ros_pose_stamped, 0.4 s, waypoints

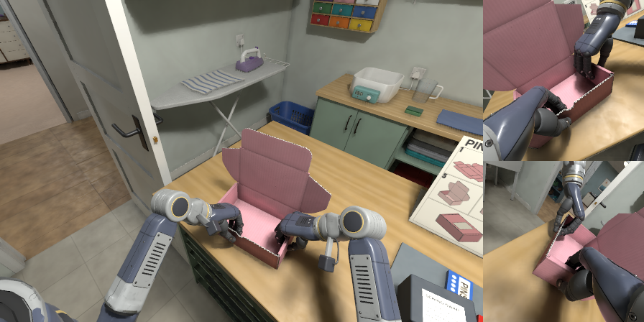R 468 -23 894, 3 9 -100, 35 93 10, 4, tips 16 40 122, 20 58 124, 5 59 124, -13 61 121, -28 61 109. L 457 128 900, -10 -25 -96, -87 49 -3, 0, tips 17 -40 124, 21 -56 125, 4 -53 126, -12 -50 119, -28 -50 109. Base. Head 14 40. Camera 116 21 1487, 74 18 -65, 24 -97 0
right_pose: {position: {x: 0.4683, y: -0.0232, z: 0.8945}, orientation: {x: 0.180, y: 0.982, z: 0.049, w: 0.006}}
right_gripper: {position: 0.0037}
right_thumb: {thumb_x: 0.0159, thumb_y: 0.0398, thumb_z: 0.1222}
right_index: {index_x: 0.0196, index_y: 0.0580, index_z: 0.1241}
right_middle: {middle_x: 0.0046, middle_y: 0.0591, middle_z: 0.1244}
right_ring: {ring_x: -0.0127, ring_y: 0.0608, ring_z: 0.1207}
right_little: {little_x: -0.0281, little_y: 0.0614, little_z: 0.1094}
left_pose: {position: {x: 0.4568, y: 0.1280, z: 0.8996}, orientation: {x: 0.497, y: -0.857, z: 0.084, w: 0.109}}
left_gripper: {position: 0.0000}
left_thumb: {thumb_x: 0.0169, thumb_y: -0.0400, thumb_z: 0.1242}
left_index: {index_x: 0.0211, index_y: -0.0556, index_z: 0.1255}
left_middle: {middle_x: 0.0042, middle_y: -0.0532, middle_z: 0.1256}
left_ring: {ring_x: -0.0121, ring_y: -0.0499, ring_z: 0.1188}
left_little: {little_x: -0.0276, little_y: -0.0501, little_z: 0.1086}
base: {forward: 0.0000, left: 0.0000, turn_left: 0.000}
head: {pan: 0.244, tilt: 0.702}

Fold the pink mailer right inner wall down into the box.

right_pose: {position: {x: 0.4692, y: -0.0227, z: 0.8919}, orientation: {x: 0.167, y: 0.985, z: 0.044, w: 0.006}}
right_gripper: {position: 0.0002}
right_thumb: {thumb_x: 0.0201, thumb_y: 0.0679, thumb_z: 0.1080}
right_index: {index_x: 0.0202, index_y: 0.0457, index_z: 0.1192}
right_middle: {middle_x: 0.0044, middle_y: 0.0521, middle_z: 0.1214}
right_ring: {ring_x: -0.0125, ring_y: 0.0583, ring_z: 0.1197}
right_little: {little_x: -0.0272, little_y: 0.0581, little_z: 0.1086}
left_pose: {position: {x: 0.4570, y: 0.1280, z: 0.9188}, orientation: {x: 0.499, y: -0.855, z: 0.084, w: 0.111}}
left_gripper: {position: 0.0082}
left_thumb: {thumb_x: 0.0166, thumb_y: -0.0328, thumb_z: 0.1242}
left_index: {index_x: 0.0211, index_y: -0.0626, index_z: 0.1257}
left_middle: {middle_x: 0.0042, middle_y: -0.0622, middle_z: 0.1255}
left_ring: {ring_x: -0.0121, ring_y: -0.0593, ring_z: 0.1195}
left_little: {little_x: -0.0295, little_y: -0.0604, little_z: 0.1085}
base: {forward: 0.0001, left: -0.0001, turn_left: 0.000}
